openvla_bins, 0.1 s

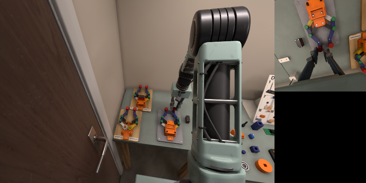R 233 98 821, -1 69 73, -99 -11 9, 21. Base. Camera 1537, 0 -69 -73

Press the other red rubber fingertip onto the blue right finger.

129 129 129 128 128 128 25 128 128 128
